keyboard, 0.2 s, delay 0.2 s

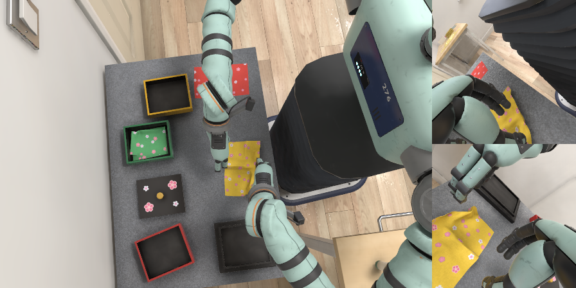R 1 849 155, 0 100 0, -3 0 -100, 35, tips 12 16 104, 18 63 106, 3 64 105. L 103 849 90, 0 100 0, -2 0 -100, 36, tips 13 -15 104, 18 -64 105, 4 -64 105. Base. Camera 918, -2 98 21, 100 2 0

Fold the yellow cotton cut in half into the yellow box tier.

R> d7 f16 s9 L> a4 f13 w13 x1
